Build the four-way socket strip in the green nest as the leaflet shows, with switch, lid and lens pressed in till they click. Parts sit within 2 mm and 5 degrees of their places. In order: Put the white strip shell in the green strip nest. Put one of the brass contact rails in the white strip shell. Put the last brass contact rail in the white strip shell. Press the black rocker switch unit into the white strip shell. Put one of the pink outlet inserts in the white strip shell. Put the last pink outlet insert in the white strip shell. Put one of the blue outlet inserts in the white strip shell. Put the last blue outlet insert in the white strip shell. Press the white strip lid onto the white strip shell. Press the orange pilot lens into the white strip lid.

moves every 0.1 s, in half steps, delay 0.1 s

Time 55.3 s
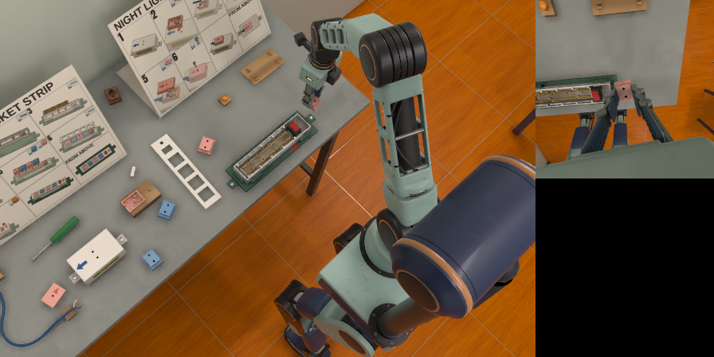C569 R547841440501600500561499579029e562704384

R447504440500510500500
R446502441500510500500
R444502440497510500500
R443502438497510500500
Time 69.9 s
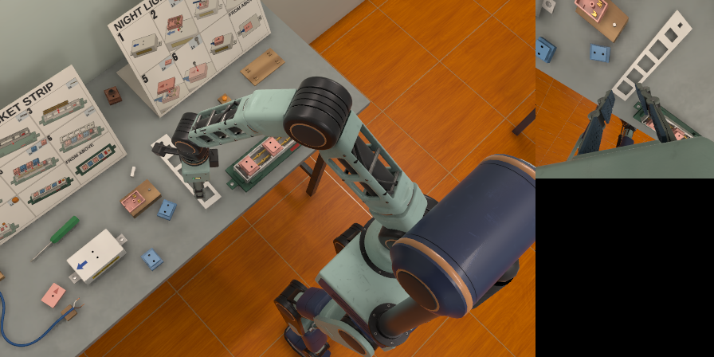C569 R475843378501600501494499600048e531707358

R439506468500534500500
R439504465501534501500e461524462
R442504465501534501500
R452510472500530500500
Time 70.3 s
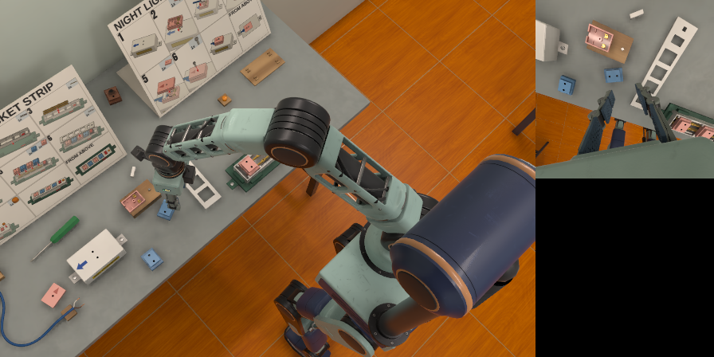C569 R462843371501600500520500598048e523712352

R463522481500524500500
R479532490500514503500
R494538497500504503500
R504534501
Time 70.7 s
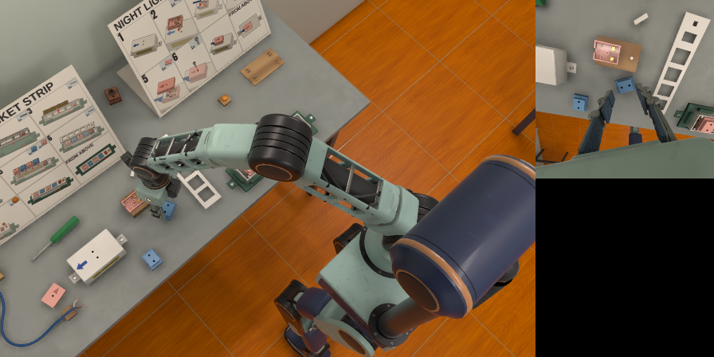C569 R455849367501600500535500594048e517718348

R504528501
R503520500
R500516500
R499514501
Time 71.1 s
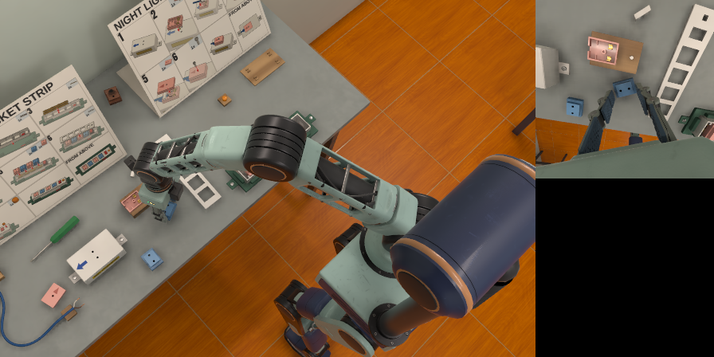C569 R456854367500600500534500594048e514721349

R499512501
hold
hold
hold
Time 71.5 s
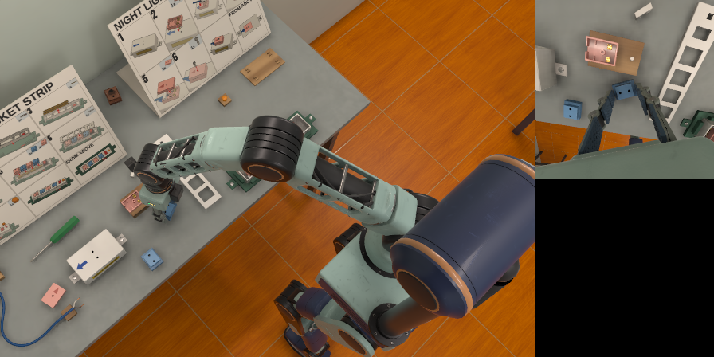C569 R455856368500600500534500594048e513723349

R500500500500500500478
hold
hold
hold
hold
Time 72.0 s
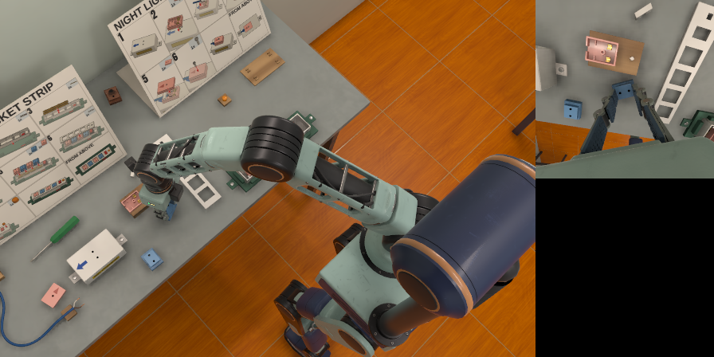C569 R455856368500600500534500594033e513723349

hold
hold
R500500500500500500490
hold
hold
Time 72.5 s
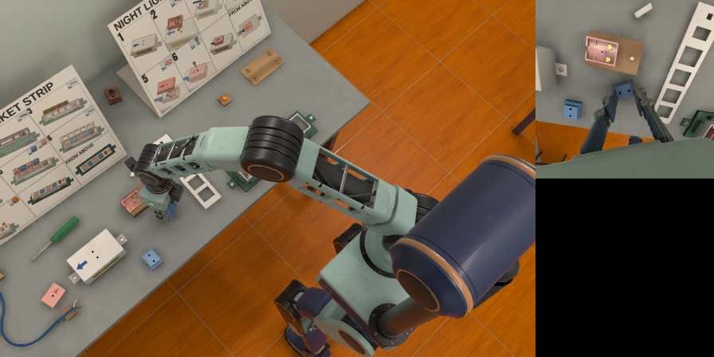C569 R455856368500600500534500594033e513723349

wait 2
R499496499
R497488500
R497476500
R499466501
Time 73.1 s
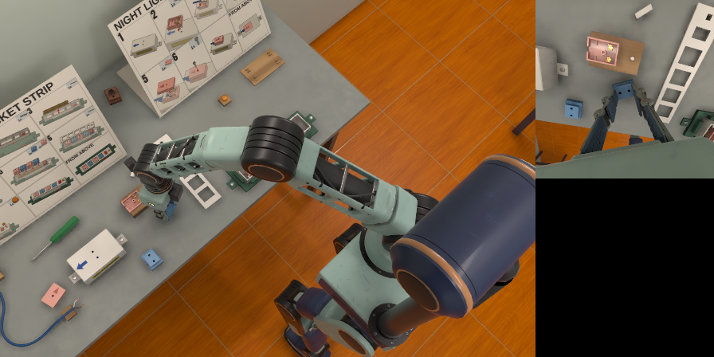C569 R455855368500600500534500594033e514722349

R501454501
R504448504500498500500
R520454511499490499500
R536468521499480499500
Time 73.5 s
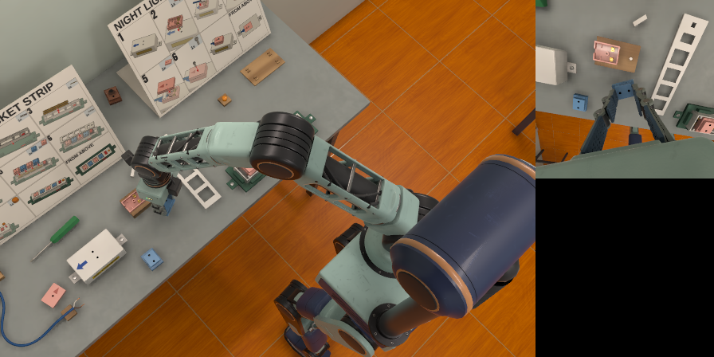C569 R455846368500600500534500594033e518717348

R551482528500472500500
R561494532500468500500
R565500539501466499500
R567502540500466497500
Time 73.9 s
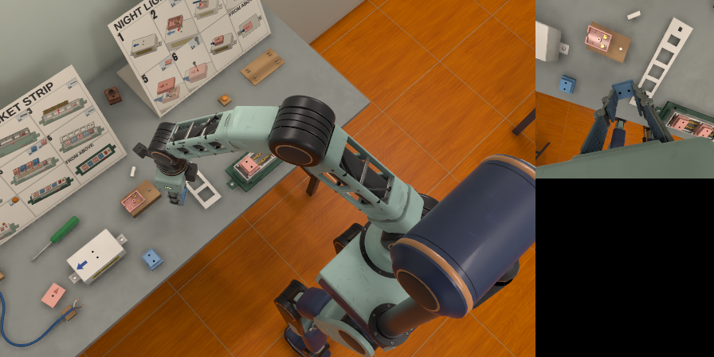C569 R466841374500600500515500599033e526710352

R570502543500464497500
R570502543499464499500
R573502543499466499500
R570500540500466500500
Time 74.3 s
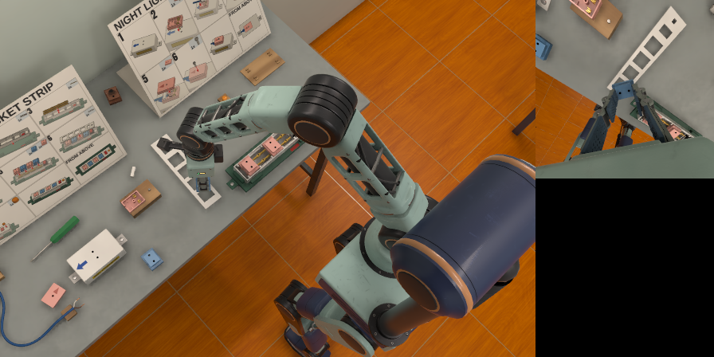C569 R481842383500600500488500599033e534706360

R570502540500464500500
R567504540500464500500
R564502540500466500500
R565500542501466499500
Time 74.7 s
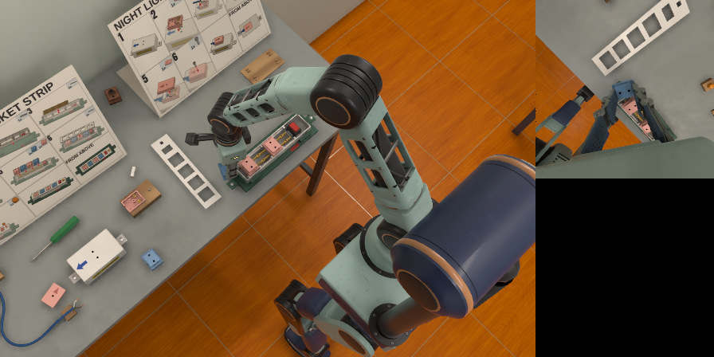C569 R495842392500600500462500593033e543703367

R564498540500466497500
R563496539499468499500
R557498531500472500500
R544502524500478500500
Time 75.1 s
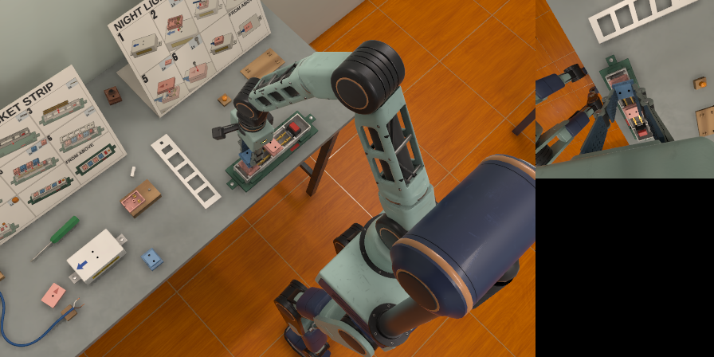C569 R509842401500600500440500580033e552701372

R526512511501486499500
R509520506
R501520501
R500514500
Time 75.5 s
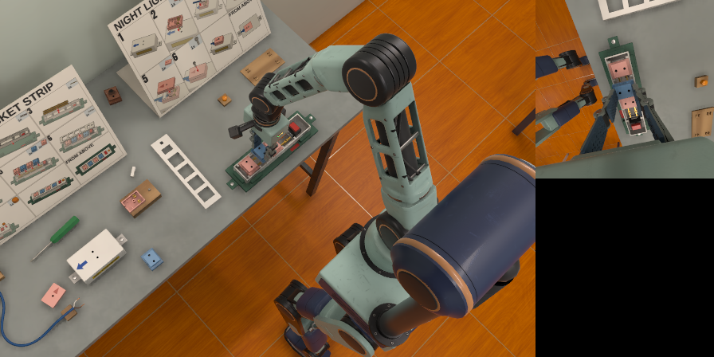C569 R516844404500600501431500573033e555701375

R500512500
R500510500
R500510500
R500508500
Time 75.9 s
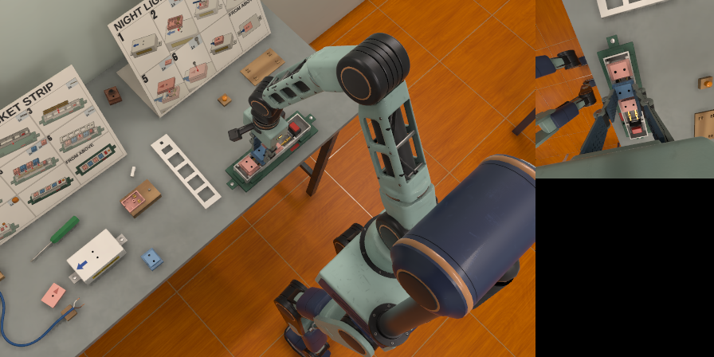C569 R516847404500600501431500573033e553703376

hold
R500502500
hold
hold
R499500501499500501500
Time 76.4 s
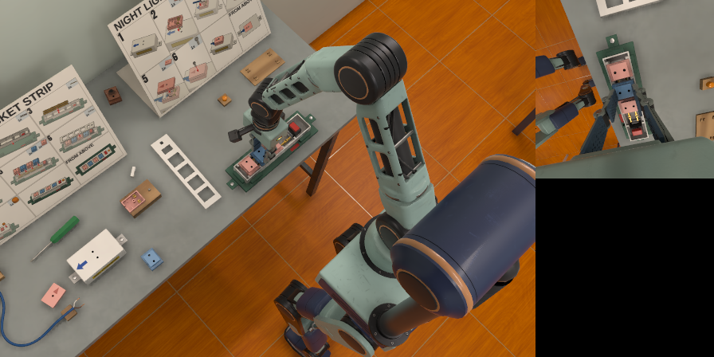C569 R516848404500600501432500573033e552703377

hold
R500502503
hold
R499502501
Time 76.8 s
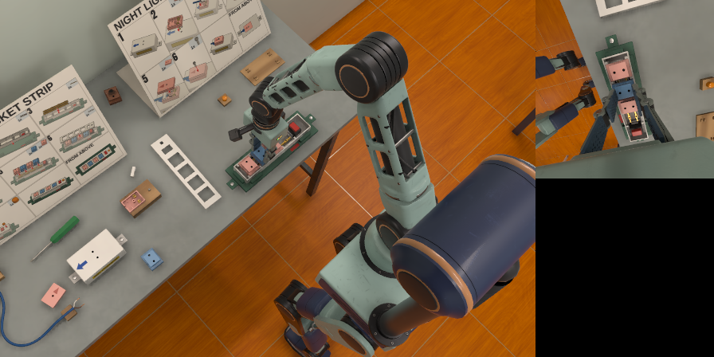C569 R516849405500600500432500573033e553703378

R500502500
hold
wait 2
R500502500
R500504500
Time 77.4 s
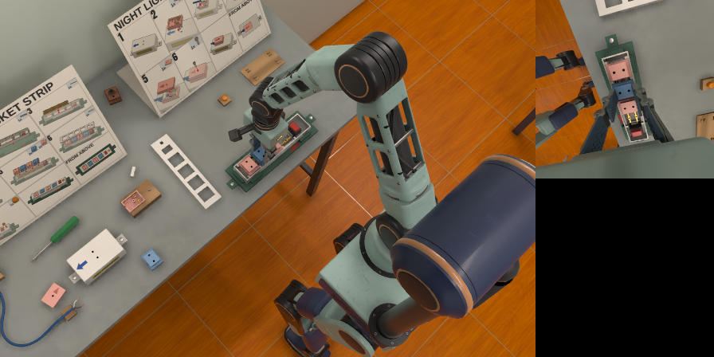C569 R516849405500600500432500573033e553704378

R500504500
R501504501
hold
hold
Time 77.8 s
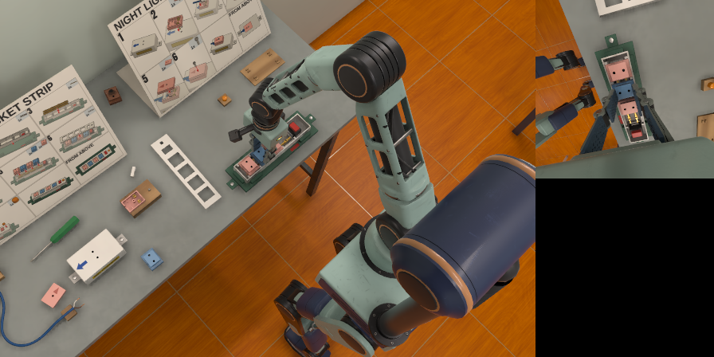C569 R516850405500600500431500573033e552704378

hold
R500500500500500500514
R500500500500500500509
hold
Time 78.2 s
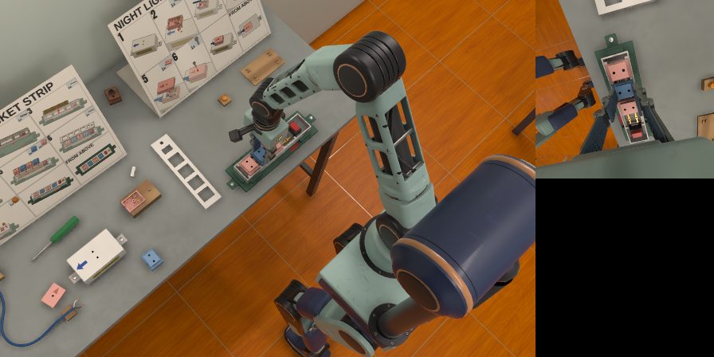C569 R516850405500600500432500573037e552704379

hold
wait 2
R500494500
R500488500
R499474499
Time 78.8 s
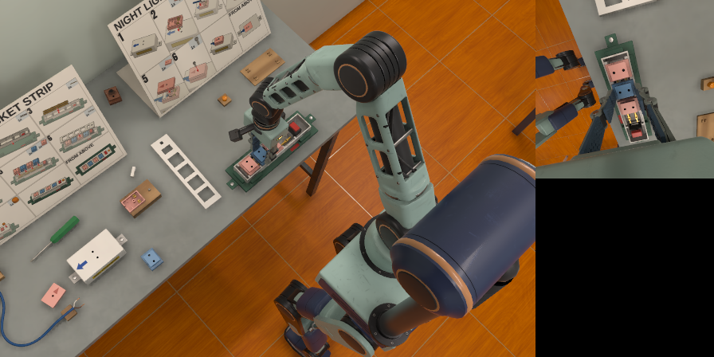C569 R516849405500600500432500573042e552704378

R494466494500500500506
R480470480
R463484466
R447494451
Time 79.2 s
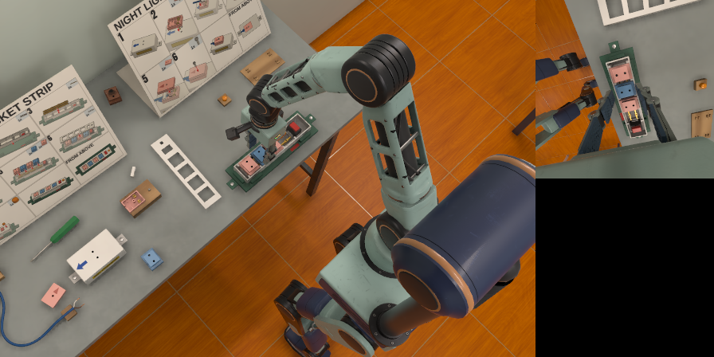C569 R513843402500600500431499573048e554701374

R437500438
R433500431500502500500e454504464
R433500431
R431500433
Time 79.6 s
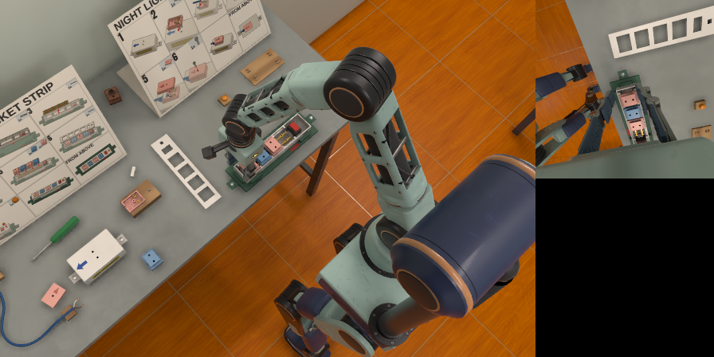C569 R499843389500600500432500573048e547701368

R430500437
R433498434
R436496434
R436498434
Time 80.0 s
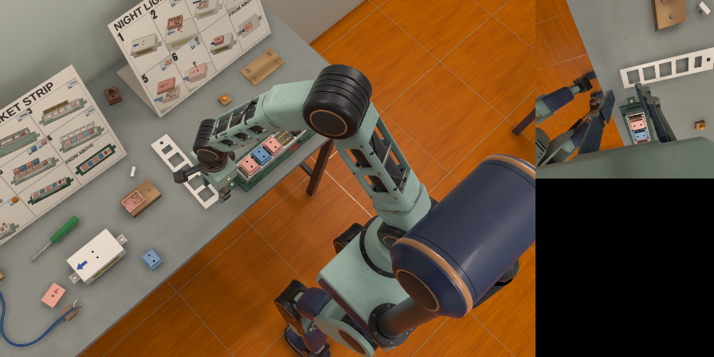C569 R485842374500600501432500574048e538703361

R434502433500502500500
R433502431
R430500431
R427502434
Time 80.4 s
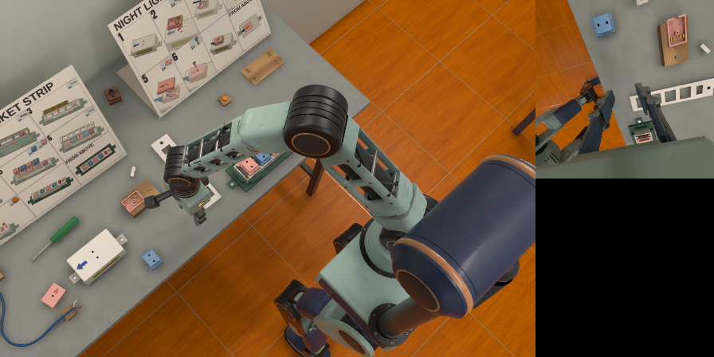C569 R470842359501600501433500574048e530707354

R426504433
R430502431
R434500430
R443508438499502501500
